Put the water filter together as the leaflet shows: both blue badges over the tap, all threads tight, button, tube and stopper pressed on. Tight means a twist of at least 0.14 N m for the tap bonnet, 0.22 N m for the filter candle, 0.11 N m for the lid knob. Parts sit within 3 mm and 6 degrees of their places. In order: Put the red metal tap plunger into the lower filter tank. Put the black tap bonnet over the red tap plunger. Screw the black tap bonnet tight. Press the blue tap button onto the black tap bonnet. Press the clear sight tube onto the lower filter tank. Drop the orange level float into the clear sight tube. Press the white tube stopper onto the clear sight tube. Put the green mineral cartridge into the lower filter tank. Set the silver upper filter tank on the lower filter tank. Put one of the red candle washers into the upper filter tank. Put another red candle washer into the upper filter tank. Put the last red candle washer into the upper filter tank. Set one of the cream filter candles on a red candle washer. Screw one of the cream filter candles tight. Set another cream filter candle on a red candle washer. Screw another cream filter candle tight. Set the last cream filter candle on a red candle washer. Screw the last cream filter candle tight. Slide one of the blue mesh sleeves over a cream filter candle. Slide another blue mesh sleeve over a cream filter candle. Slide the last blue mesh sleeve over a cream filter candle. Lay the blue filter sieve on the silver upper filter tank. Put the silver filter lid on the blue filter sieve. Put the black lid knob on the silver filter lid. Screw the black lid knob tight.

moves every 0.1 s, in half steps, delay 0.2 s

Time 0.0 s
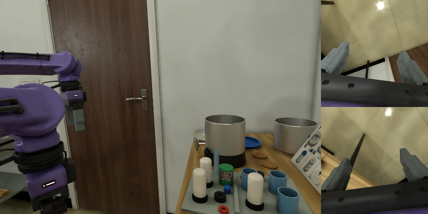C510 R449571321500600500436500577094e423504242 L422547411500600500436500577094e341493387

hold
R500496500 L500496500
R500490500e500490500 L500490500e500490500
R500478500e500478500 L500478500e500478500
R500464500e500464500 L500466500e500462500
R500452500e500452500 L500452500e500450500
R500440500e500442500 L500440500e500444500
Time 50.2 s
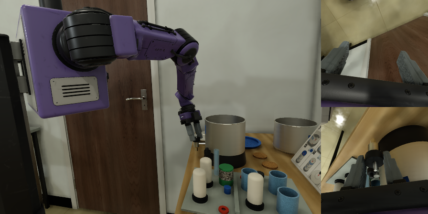C510 R539581454515593468590501543035e518485403 L416528514500600500437500578094e339504497

R500500500500500500500
R500500500500468500500
R501500501500430500500
R503500500500390500500e516448482
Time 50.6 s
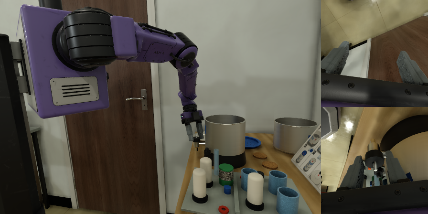C510 R539581454513594467593500537043e517486403 L416528514500600500437500578094e339504497

R503498503500362500500
R501498501500344500500
R500498503500338500500
R499500501500334500500
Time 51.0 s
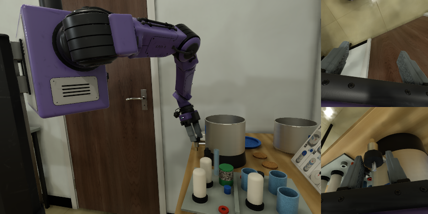C510 R540581455530593481553500585043e520478399 L416528514500600500437500578094e339504497

R497500503500338500500
R496500501500350500500
R496500501500370500500
R497500500500410500500
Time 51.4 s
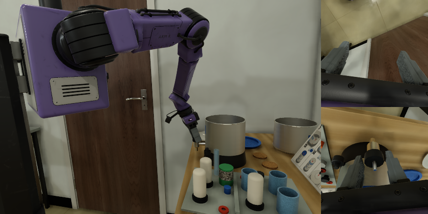C510 R540581455534593510471500596043e526470391 L416528514500600500437500578094e339504497

R499500501500448500489
hold
R500500500
hold
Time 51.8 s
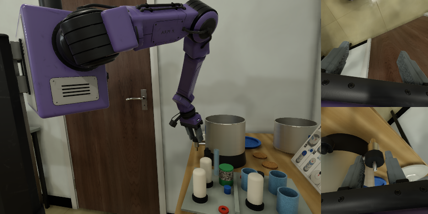C510 R540581455528593523436500577035e528469386 L416528514500600500437500578094e339504497

R500500500500506500500
R500500500500534500496
R501500499500570500500
R501500499500610500500
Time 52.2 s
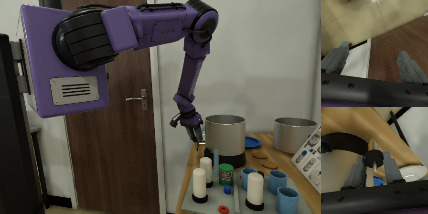C510 R540581455528593522438500579035e528469386 L416528514500600500437500578094e339504497

R501500499500638500500
R501500499501656499500
R500500497501662499500
R500500497501666499500
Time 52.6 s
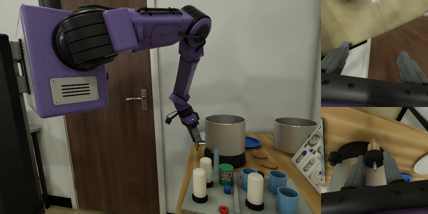C510 R540581455535594500496501600035e524472394 L415528514500600500437500578094e339504497

R499500499501664499500
R499500499501652499500
R499500499501632499500
R499500501501590499500
